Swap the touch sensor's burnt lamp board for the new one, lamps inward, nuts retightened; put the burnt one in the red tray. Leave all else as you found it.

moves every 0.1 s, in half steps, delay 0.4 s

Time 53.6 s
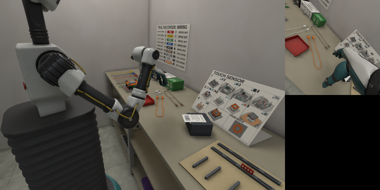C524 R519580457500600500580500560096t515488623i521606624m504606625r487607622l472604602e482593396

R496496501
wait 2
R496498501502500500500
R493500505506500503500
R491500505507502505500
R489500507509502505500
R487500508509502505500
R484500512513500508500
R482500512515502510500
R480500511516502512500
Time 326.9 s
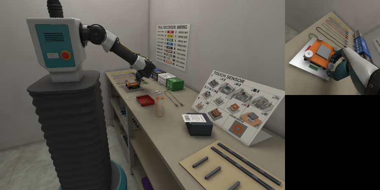C524 R492615579500600500461500592031t515523624i524570626m506570626r490540566l479539560e505558477

hold
Rt500505500i501496500m500494500
hold
Rt500505500i501495500m500494500
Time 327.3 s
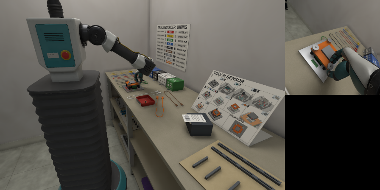C524 R492615579500600500432500573031t515523624i523569625m506570626r490540566l479539560e505557484

Rt499500500i500496500m500494500
Rt500499500i500495500m500494500
Ri500495500m500499499
Ri500495500
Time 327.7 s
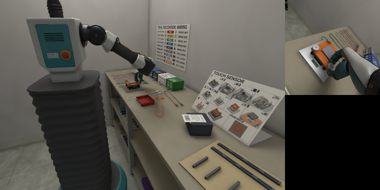C524 R491615579500600500432500573022t515527625i524565625m506564626r490540566l479539560e505557484

R500498498t500504500i500499500m500497499
Rt500509499i499498499m500494499r500500498l500501498
Rt500508498r500500497l501500497
R500498498500516500500i499497498l501500497
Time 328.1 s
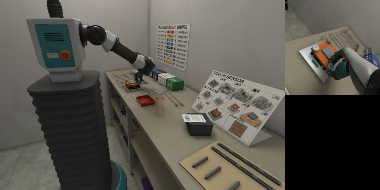C524 R491615579500600500432500573021t515525625i524561626m506562626r490540566l479539560e505557484

R500498498498544498500m500494498r500500497l501500497
R498498498498566498500t500508498i499496498r500500497
R498498498500576500500i499495499m500493497r500500497l500500498
R498498498502578500500r500500497l500500498
R498498498502582500500l500501498
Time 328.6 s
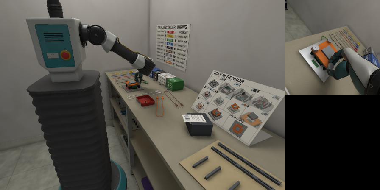C524 R491615579500600500437500578019t515528624i524562625m506561626r490540563l479539557e506556481

R498498498500592500500r500501497l500501498
R498498500498604498500l500501498
R498498500498610498500
R498498498500610498500t504508498r499501499l500501499
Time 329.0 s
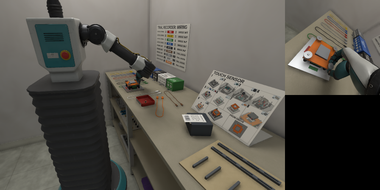C524 R491615579500600500483500599018t515528624i524561625m507562626r491540560l479539554e502563475

R496498497500610498500
R494498499500610500500
R492496501498610500500t507507498i499495498r500501499l500501499
R494496503498610500500t509507499m499496499
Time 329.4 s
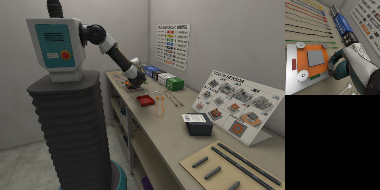C524 R492615579500600500550500586017t512528624i524561625m507560626r491541557l479540552e482579479

R493496505498610498500
R493496507500604498500t508505500i499495499m500499500
R493496505500570498500t500503499i500499500m501499499
R495496503500530500500t497501499i500502500m501499499
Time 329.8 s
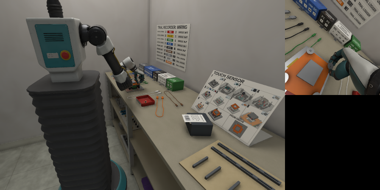C524 R492615578499600500593501538016t510529623i524562625m506558625r490542557l478541551e467584490

Rt498499499i500504500m500500498
Rt499497499i500506500m500501498
Rt502494500i500507500m500508499r500499504l500500503
Rt504495501m500509500l501498505
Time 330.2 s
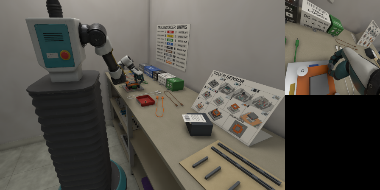C524 R492615579500600500597500474019t512527624i524561625m506561626r490542556l478542551e457580506

R496496499t504499501r500498507l501497505
Rt505500501m500502500r500499505l501498504
Rt505500501m500499500r500499505l500500503
Rt506499501r500500502l500500502
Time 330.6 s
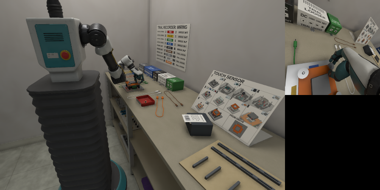C524 R492615579500600500596500472029t510523623i524568625m507567625r490542558l478542552e456580507

Rr500500502l500500502
Rt506499501
Rt506498501
R498498502500478500500t506498501
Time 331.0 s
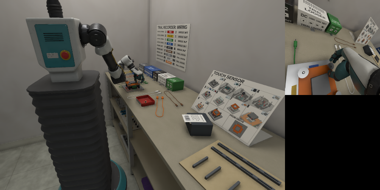C524 R491615579500600500596500472031t512524624i524570625m507571625r490540565l479540558e456580507

R498496502500440500500
R498496500500408500500t506497500
R500494498500394500500t504496500
R499492496502392498500t501498500
R498492498502390500500t497500500
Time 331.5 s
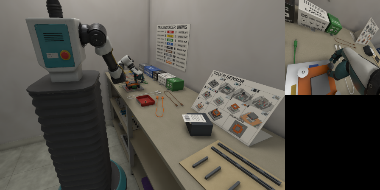C524 R491615579500600500597500476029t514525624i524570625m507570625r490540566l479539559e457581506

R498494498502390500500t496501500
R498494500500390500500
R498496498500392500500
R498498500500390502500
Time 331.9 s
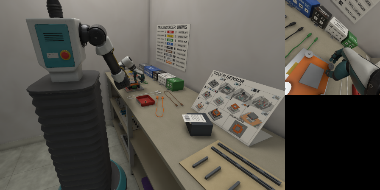C524 R491614579500600500586500550033t519522625i524570625m507570625r490540566l479539559e472584486

R498498500502398502500
R498498500502408502500
R498498500502416502500
R500498502500420502500
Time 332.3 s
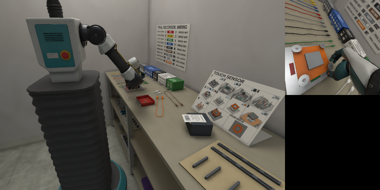C524 R492614579501600499537500593032t516523625i524570625m507570625r490540566l479539559e489575476

R502498502500424502500
R500498500500430502500t499506500i500496500m500496500
R498496500500452502500
Rt500506500i500496500m500496500
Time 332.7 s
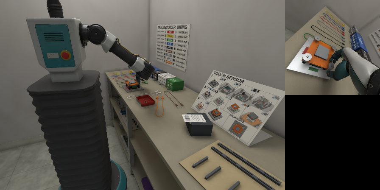C524 R491615579501600500466500594032t516523625i524570625m507570625r490540566l479539559e506558478

R496498497500494500500t500500499i500496500m500496500
Rt500500499i500496500m500496500
Ri500496500m500496500
Ri500496500m500495500
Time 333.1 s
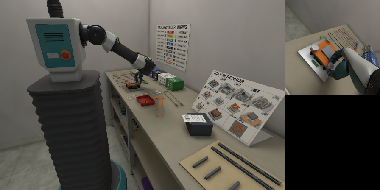C524 R492615579500600500432500573024t515527625i524566625m507567625r490540566l479539559e505557484

Rt501503500i499500500m500499500
R500496500t501508499i499498499m499499499r500500498l500500498
Rt501510498m499498498r500500497l501500497
R498496500500506500500t501510498i500496499m500496498r500500497
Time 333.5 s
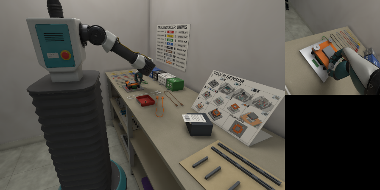C524 R491615579500600500431500573021t515526624i524562625m507563625r490540566l479539559e505557484

R498498500500530500500t500508498i500495499r500500497l501501498
R498498500500558498500i499495499r500500497l500500498
R498496500500574498500r500500497l500500498
R498496500500578500500i499496499r500500497l500500498
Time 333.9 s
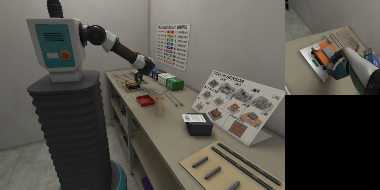C524 R491615579500600500431500573019t515528624i524563625m506563625r490540564l479539557e505557484

R498498500500578500500t503505499i499497499m499496499l500501498
R498498500500586500500r500501498
R500498500500598498500
R498498500500606498500t504506499i499496499r500502499
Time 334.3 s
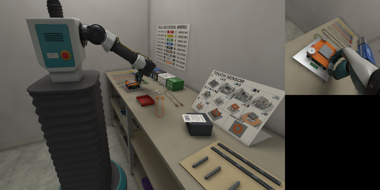C524 R491615579500600500464500593018t513529624i524562625m507563625r490540560l479540554e505559477

R496498499500608498500t505507499i499495499m500497499
R494498501500610498500t506508498i499494498r499501499l500501499
R496498501498610500500r499501499
R496498501498610500500r499501498l500501499
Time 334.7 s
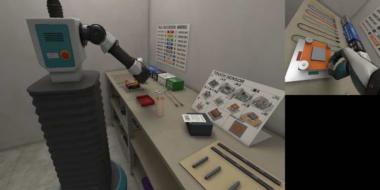C524 R492615579500600500525500597018t512529624i524563626m506562625r490541558l479541553e491573475

R496498501498610500500t506508499m500497499l500500499
R496498501498608498500
R498498500498608498500
R498498498498586498500t502504499i499498500m500497499
